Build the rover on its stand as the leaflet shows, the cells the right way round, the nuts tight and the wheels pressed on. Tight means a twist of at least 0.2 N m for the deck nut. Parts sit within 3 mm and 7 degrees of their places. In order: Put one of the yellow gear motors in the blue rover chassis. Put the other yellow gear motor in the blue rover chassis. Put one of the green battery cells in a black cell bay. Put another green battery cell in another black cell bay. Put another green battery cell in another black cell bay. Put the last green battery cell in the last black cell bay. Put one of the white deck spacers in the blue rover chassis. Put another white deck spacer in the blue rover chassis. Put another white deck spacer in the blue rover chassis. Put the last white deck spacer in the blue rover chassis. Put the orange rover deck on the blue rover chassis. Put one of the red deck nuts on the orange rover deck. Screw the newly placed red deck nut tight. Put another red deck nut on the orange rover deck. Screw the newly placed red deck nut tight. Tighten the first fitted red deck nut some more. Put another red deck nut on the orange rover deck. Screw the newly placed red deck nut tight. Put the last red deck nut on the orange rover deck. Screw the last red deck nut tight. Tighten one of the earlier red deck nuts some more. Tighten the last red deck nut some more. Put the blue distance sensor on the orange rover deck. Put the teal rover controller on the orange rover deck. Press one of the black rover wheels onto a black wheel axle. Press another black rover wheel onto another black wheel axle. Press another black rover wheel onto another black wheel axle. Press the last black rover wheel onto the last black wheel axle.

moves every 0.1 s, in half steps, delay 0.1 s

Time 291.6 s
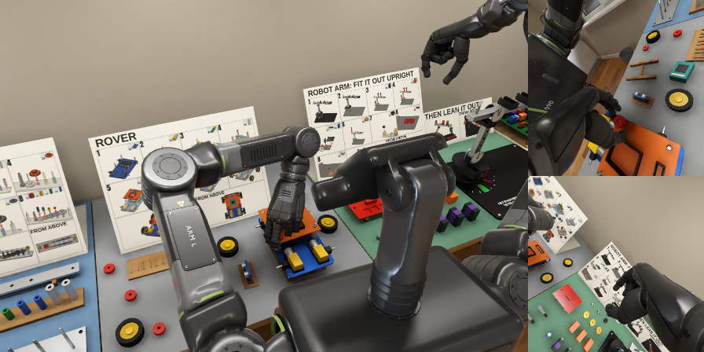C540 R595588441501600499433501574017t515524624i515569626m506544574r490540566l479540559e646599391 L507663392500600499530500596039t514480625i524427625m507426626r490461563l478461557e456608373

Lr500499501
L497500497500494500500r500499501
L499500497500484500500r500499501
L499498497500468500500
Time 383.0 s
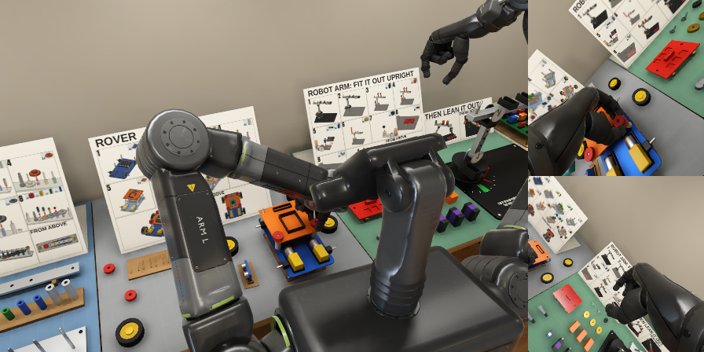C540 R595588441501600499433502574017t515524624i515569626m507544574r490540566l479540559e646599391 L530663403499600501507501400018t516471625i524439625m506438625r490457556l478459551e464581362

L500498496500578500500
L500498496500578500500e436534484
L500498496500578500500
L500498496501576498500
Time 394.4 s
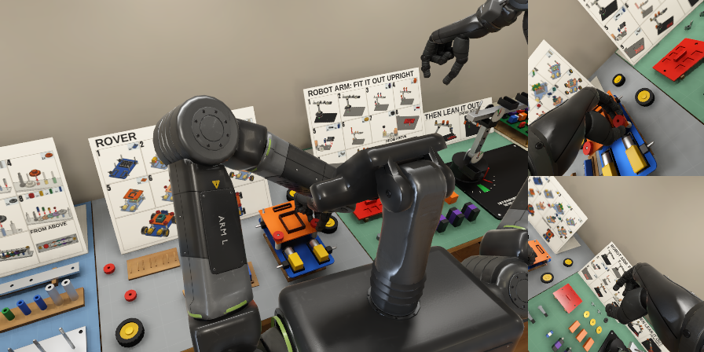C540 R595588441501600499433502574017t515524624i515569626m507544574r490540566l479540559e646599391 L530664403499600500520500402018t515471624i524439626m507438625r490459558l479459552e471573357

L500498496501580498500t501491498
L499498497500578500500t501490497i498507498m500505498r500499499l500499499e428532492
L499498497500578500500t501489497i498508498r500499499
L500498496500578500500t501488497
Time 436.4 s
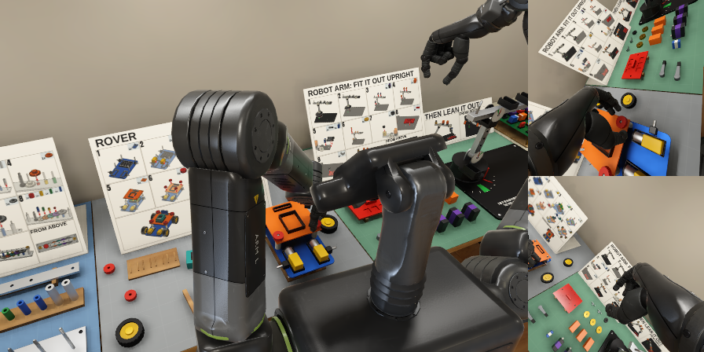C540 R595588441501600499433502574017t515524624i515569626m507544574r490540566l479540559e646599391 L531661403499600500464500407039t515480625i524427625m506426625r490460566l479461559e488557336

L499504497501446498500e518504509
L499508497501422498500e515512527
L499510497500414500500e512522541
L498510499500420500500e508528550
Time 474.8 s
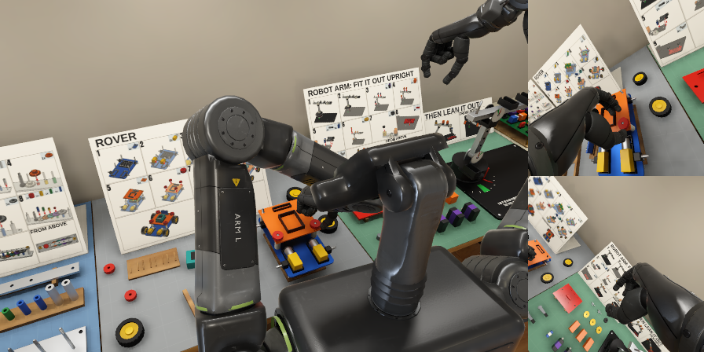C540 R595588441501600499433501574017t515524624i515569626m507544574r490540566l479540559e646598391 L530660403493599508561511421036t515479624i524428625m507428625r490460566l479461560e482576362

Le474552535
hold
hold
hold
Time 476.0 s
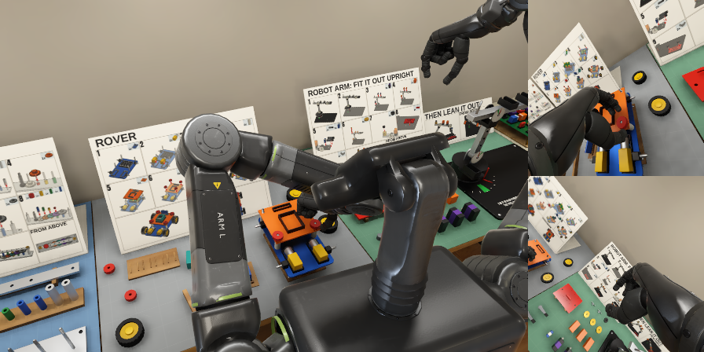C540 R595588441501600499433502574017t515524624i515569626m507544574r490540566l479540559e646598391 L530662403493599508560511421036t515479624i524428625m507427625r490460566l479461560e475589371

L499510497e497526514
L499510497e499530515
L499502497
L499502497e498522510
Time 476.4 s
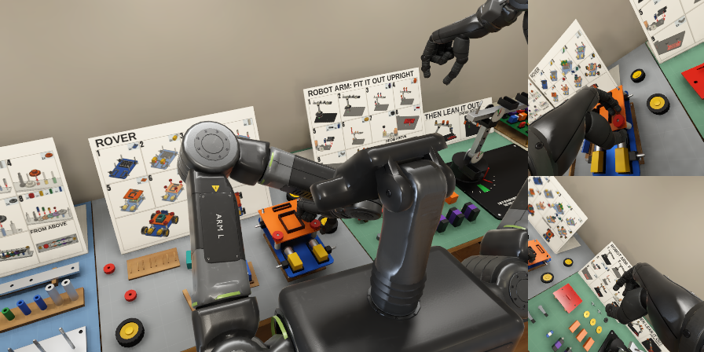C540 R595588441501600499433502574017t515524624i515569626m507544574r490540566l479540559e646598391 L530664403493599508561511421036t515479624i524428625m507427625r490460566l479461560e474595374

L499500497
hold
hold
hold
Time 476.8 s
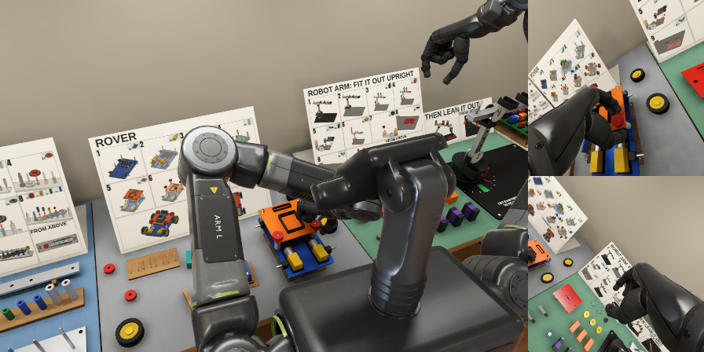C540 R595588441501600499433502574017t515524624i515569626m507544574r490540566l479540559e646598391 L530665403493599508560511421036t515479624i524428625m507427625r490460566l479461560e473597375

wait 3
L501498496t500495500i500505500m500505500e500508504
Lt500490500i500510500m500511500e502516507
L501496496t500489500i500511500m500511500
L500496496t500490500i500511500m500511500
L502496494t500499500i500501500m500502500
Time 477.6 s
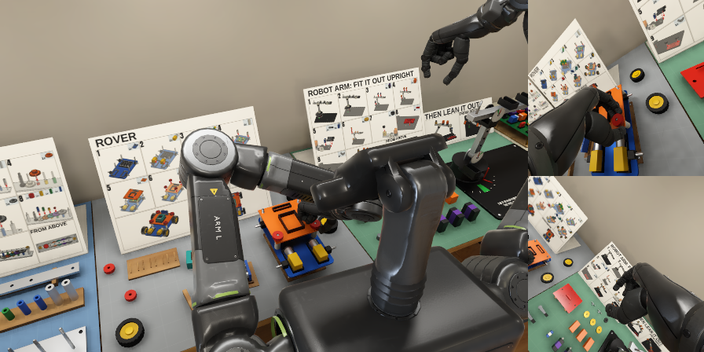C540 R595588441501600499433502574017t515524624i516570626m507544574r490540566l479540559e646599391 L530665403493599508561511421021t515471624i524436625m507434626r490460566l478461560e473599376

L503498493t502487495i498506497m499507496r500499498l500500498
Lt503474489i497512495m499513493r500500497
L502498494t504468485i497517493m499518491r500500497l501500497
Lt503471487r500500497l501499497
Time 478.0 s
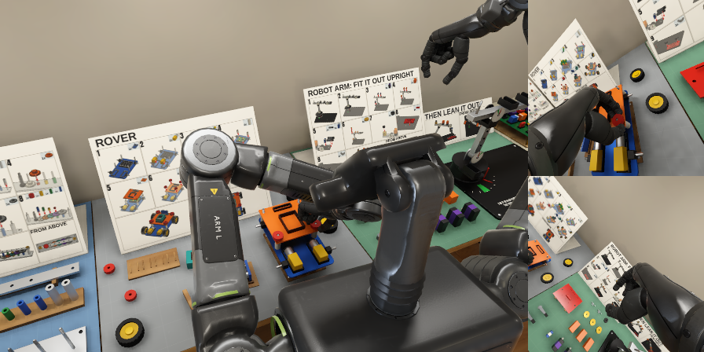C540 R595588441501600499433502574017t515524624i516569626m507544574r490540566l479540559e646599391 L531665402493599508561511421017t515467623i524436625m506435626r490460565l478461558e473599376

Lt503470487i497520493m499520491r500500497
Lr500500497l501499498
L500496496500502500500r500500497l500499498
L500496494500508500500l500500498
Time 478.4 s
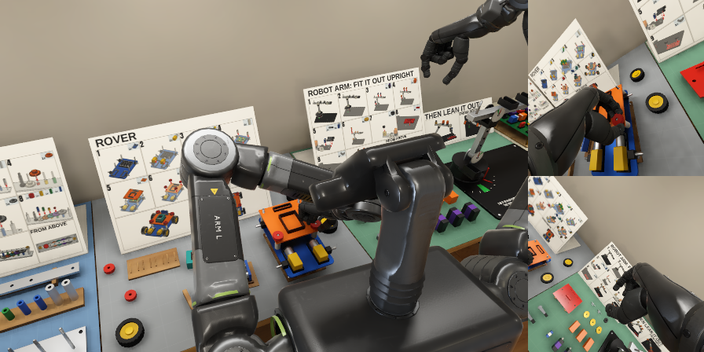C540 R595588441501600499433502574017t515524624i515569626m507544574r490540566l479540559e646599391 L531665402493599508561511421016t515467623i524437625m507435626r490460561l479460555e474599376

L500496494500516500500r500499497l500500498e493484491
L500496494500526500500
L500496494500534500500t503470486r500499498l500499498
L502498494500532500500
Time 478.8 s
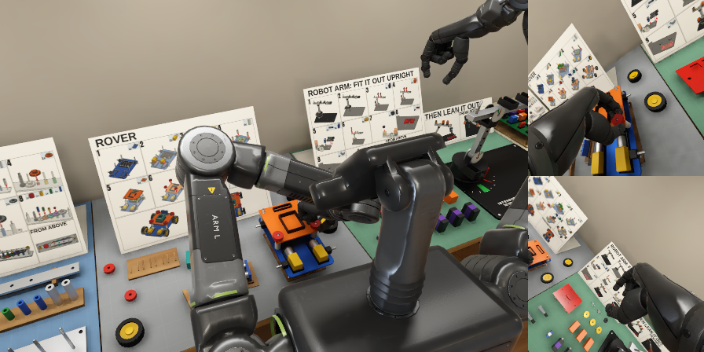C540 R595588441501600499433502574017t515524624i515569626m507544574r490540566l479540559e646599391 L530665402494599509553511416016t517467623i524437626m507436626r490459558l479460553e472597375

L502498494500526500500
Lt499470486i496520492r500499499l500499499
hold
hold
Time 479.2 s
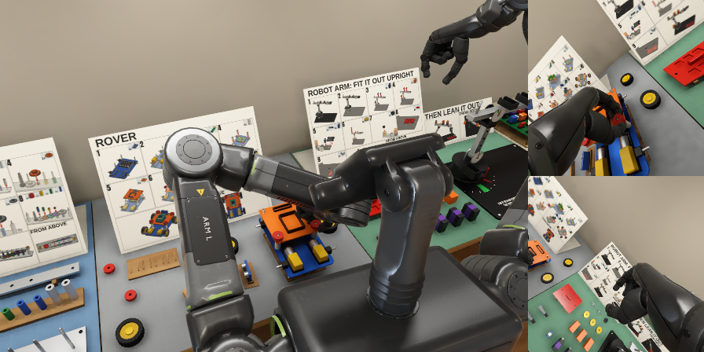C540 R595588441501600499433502574017t515524624i515569626m507544574r490540566l479540559e646599391 L530665402495599510539511409015t519466623i524436626m506436625r490459557l478459551e467597374

Lt497471487r499498499
hold
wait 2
L500498494500510500500
L500498494500516500500t497471487
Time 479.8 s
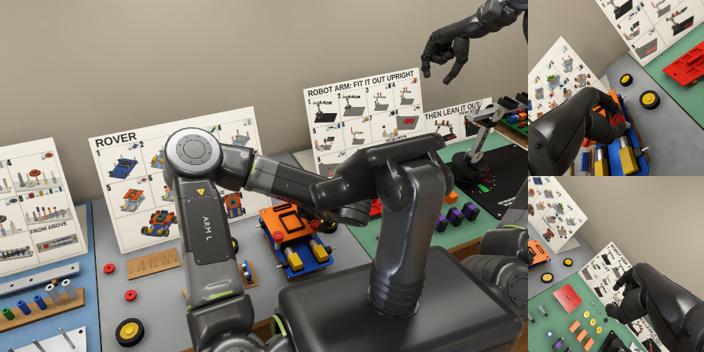C540 R595588441501600499433502574017t515524624i515569626m507544574r490540566l479540559e646599391 L531665402495599510538511408015t518467623i523437626m506436626r489457556l478458551e467597374

L497496492500526500500
L497496490500530500500
L495496492500530500500
L497498492500524500500t495472487i498518493m499520490
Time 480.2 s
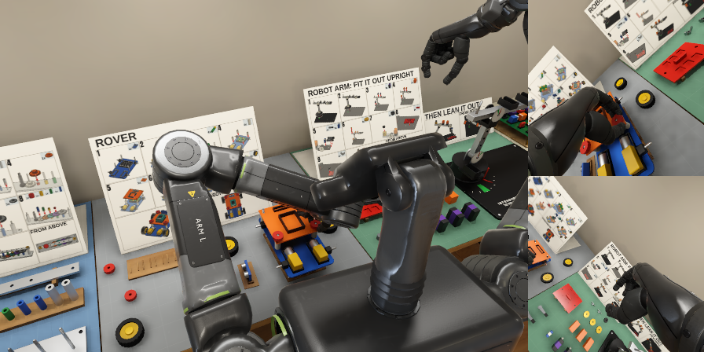C540 R595588441501600499433502574017t515524624i515569626m507544574r490540566l479540559e646599391 L531665402497599511523511403015t518466623i523438625m506435626r489457556l478458551e462598372

hold
hold
hold
L498498493498502499500t493472487
hold
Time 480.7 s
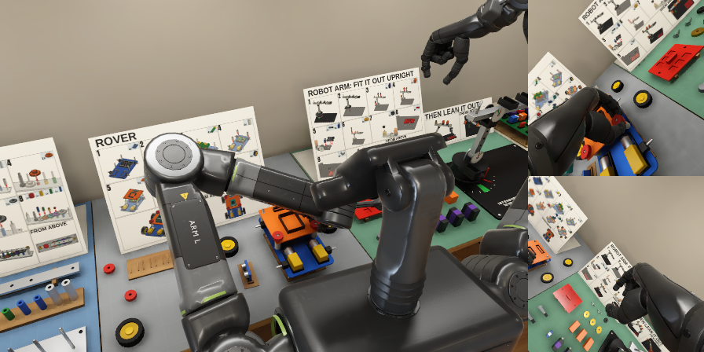C540 R595588441501600499433502574017t515524624i515569626m507544574r490540566l479540559e646599391 L531665402498599511516511402014t519466623i523438625m506436626r489457556l478458551e459599371

hold
Lt491472487
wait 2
Lt495486495i499509497m500511496
Lt501500500i500500501m500501500
Lt500501500i500499500m500499500
Lt499502500i500499500m500499500
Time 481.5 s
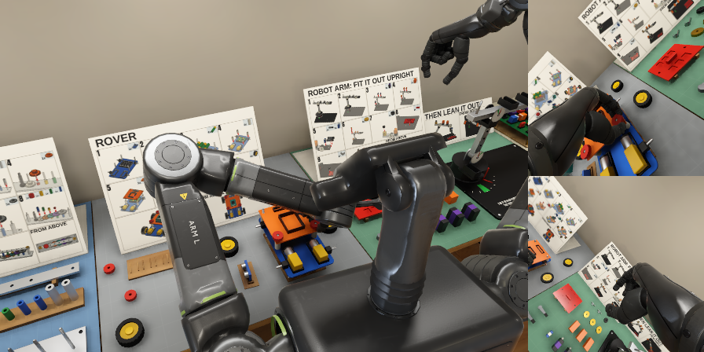C540 R595588441501600499433502574017t515524624i515569626m507544574r490540566l479540559e646599391 L531665402498599511516511402016t519467623i524437626m506435626r489457556l478458551e459599371

Lt499502500i499500499m500499499
Lt499503500i499499499m500499499
Lt498509501i499493499m500493499r500502504l501501503
Lt497510501i500491499m500492499r500501503l500501503
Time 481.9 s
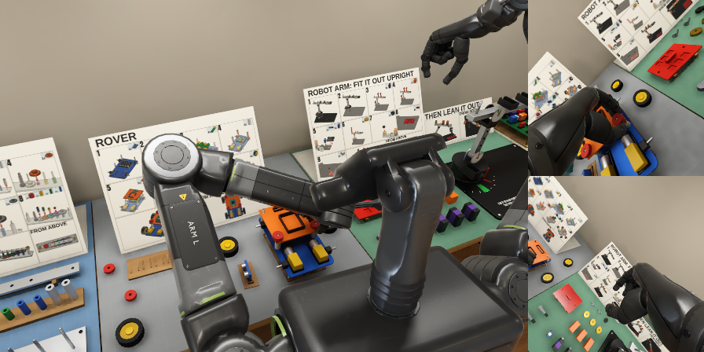C540 R595588441501600499433502574017t515524624i515569626m507544574r490540566l479540559e646599391 L531665402498599510515511402022t519469623i523433626m506432626r489457556l478458551e459599371

Lt497509501m500493499r500502507l501502506
Li501498500m500499500r500500504l500501504
Lr500500504l500500503
Lt499501500m500502500r500500502l500500502
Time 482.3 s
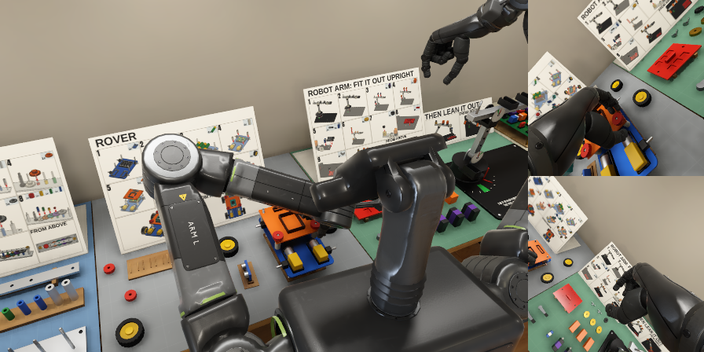C540 R595588441501600499433502574017t515524624i515569626m507544574r490540566l479540559e646599391 L531665401498599510515511402040t516479625i524425625m506424625r490459562l478460556e458599371

Lr500500502
Lm500501500
Lr500500501l501500501
Lr500501501
hold
Lr500501501l500501501
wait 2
L499494497i500501500
L499490497
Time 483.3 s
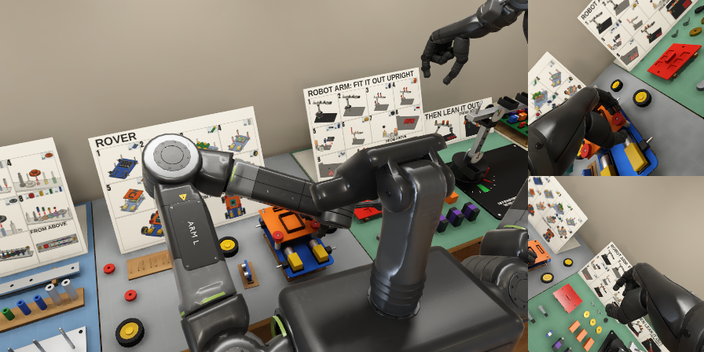C540 R595588441501600499433502574017t515524624i515569626m507544574r490540566l479540559e646599391 L531665402498599510515511402039t515480625i524426625m506426625r490460566l478461559e458599371

L498482499e498486493
L496476499
L489476496502494501500
L479480492502488501500
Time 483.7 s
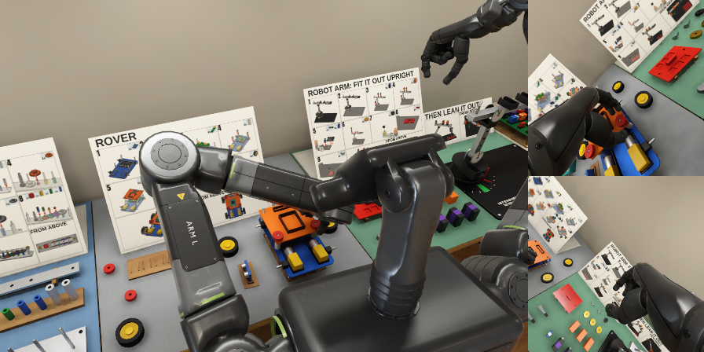C540 R595588441501600499433502574017t515524624i515569626m507544574r490540566l479540559e646599391 L530661402498599510515511402038t515480625i524427625m506426625r490460566l478461559e458597370

L469486486502478501500
L462490483502470501500
L455494483502466501500
L453494484502464501500
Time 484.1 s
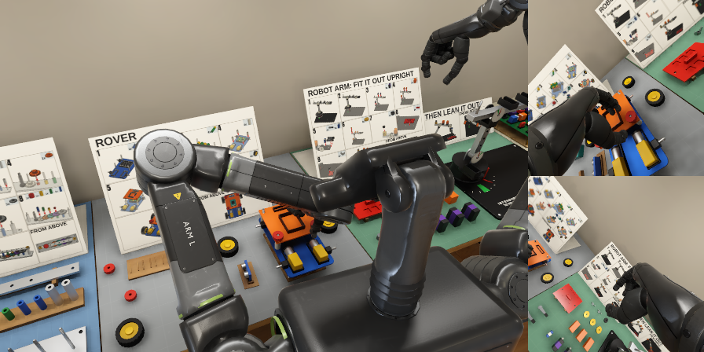C540 R595588441501600499433502574017t515524624i515569626m507544574r490540566l479540559e646599391 L524659399496599511530512405038t515480625i524427625m506426625r490460566l478461559e457595368

L453496482502464501500
L455498478501464503500e502488494
L456498481501464503500
L457498483501464503500e505476487
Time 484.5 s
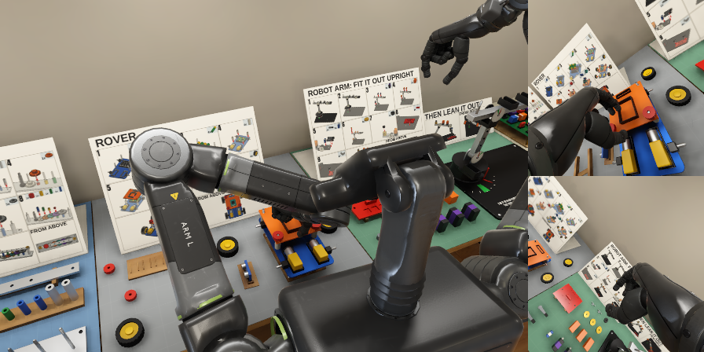C540 R595588441501600499433502574017t515524624i515569626m507544574r490540566l479540559e646599391 L515659396493599511552513416038t515480625i524427625m506426625r490460566l478461559e456593367

L461502485502468501500e508468484
L466504487502472501500
L478508489502484501500
L487518491
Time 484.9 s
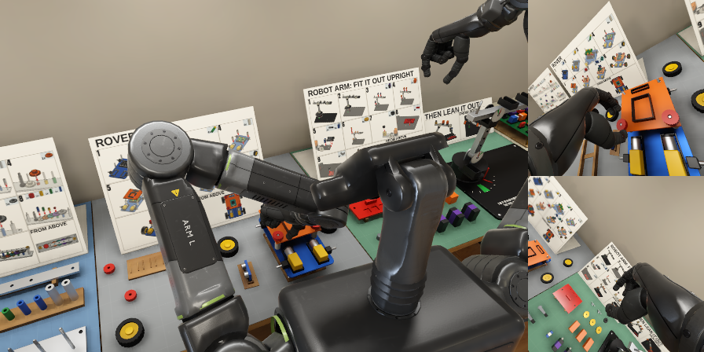C540 R595587441501600499433501574017t515524624i515569626m507544574r490540566l479540559e646598391 L508659394490599511568515429038t515480625i524427625m506426625r490460566l478461559e457588364

L493518495
L499516497
L501514498
L500510496
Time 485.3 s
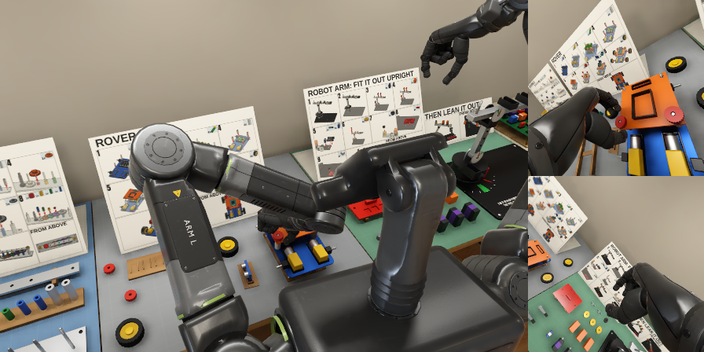C540 R595588441501600499433502574017t515524624i515569626m507544574r490540566l479540559e646598391 L507663393489599510569515429038t515480625i524427625m506426625r490460566l478461559e457590365

L499506497
L499502497
hold
L499500497
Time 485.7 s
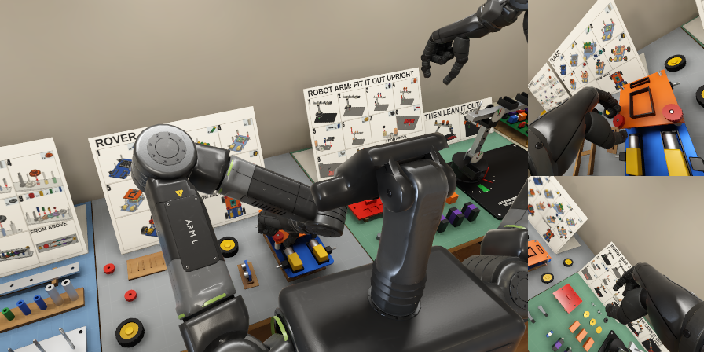C540 R595588441501600499433502574017t515524624i515569626m507544574r490540566l479540559e646598391 L507665393489599510569515429038t515480625i524427625m506426625r490460566l478461559e457591366

hold
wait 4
Lt500494500i500505500m500506500
L500498496t500488500i500511500m500511500
Lt500488500i500512500m500512500
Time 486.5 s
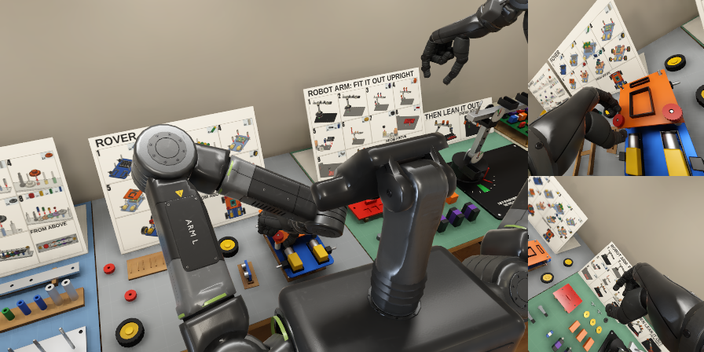C540 R595588441501600499433502574017t515524624i515569626m507544574r490540566l479540559e646598391 L507665393489599510569515429033t515477625i524429625m506429626r490460566l478461559e457591366

L500500496t500488500i500512500m500511500
L500500496t500491497i499504499m500505498
Lt502477492i497511496m500511495r500500497l501499498
L500502496t504466484i496518492m499518491
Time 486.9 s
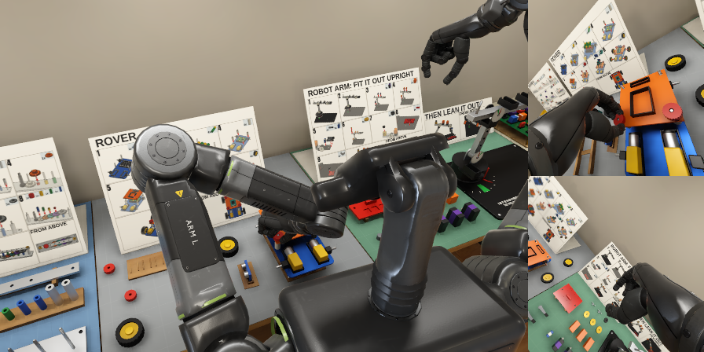C540 R595588441501600499433502574017t515524624i515569626m507544574r490540566l479540559e646598391 L507665392489599510569515429012t515465624i524438626m506439625r490460566l478461559e458591366

Li497519493r500500497l501499497
Lt503468485r500500497
L500500500t503471486r500500497l501500498
Lt503474488i495518493m500510495l500500498
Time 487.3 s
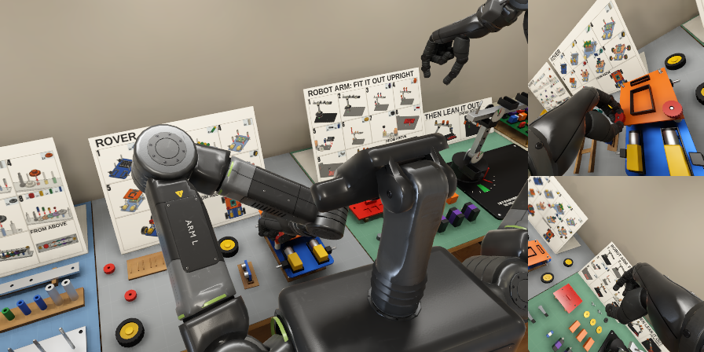C540 R595588441501600499433502574017t515524624i515569626m507544574r490540566l479540559e646598391 L507665392489599510569515429005t515461623i526438626m505445624r490460562l479460556e458591366

Lt503478490i496516494m500508496r500499497l500500498
L500500500500508500500t503481492i496515495m500507497l500500498
L500500500500518500500t502483493i497514495m501505497r500499497l500499498
L498500499500530500500t502485494i497513496l500499498e474496484
L496500500501538498500t501486495i497513496m501504498r500499498l500499498
